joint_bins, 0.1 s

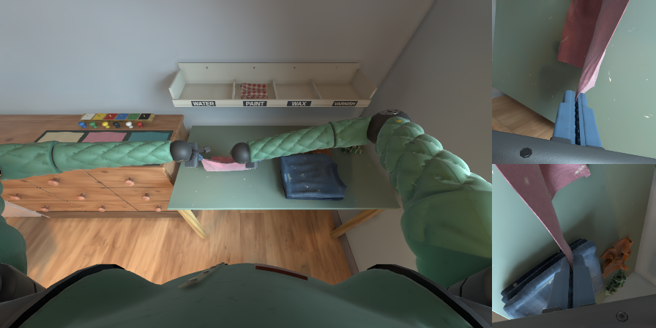R joints 74 27 -107 113 37 -100 10, 685 -64 955, 49 -40 -78, 85 0 53, 2. L joints 71 59 -102 122 33 -58 -9, 685 242 962, 53 -10 -84, -85 0 -53, 2. Torso joints 869. Base. Head 0 52. Camera 140 3 1621, 61 0 -79, 0 -100 0

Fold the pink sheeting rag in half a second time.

126 127 123 130 122 127 135 1 122 129 128 131 113 128 135 0 128 128 128 128 128 128
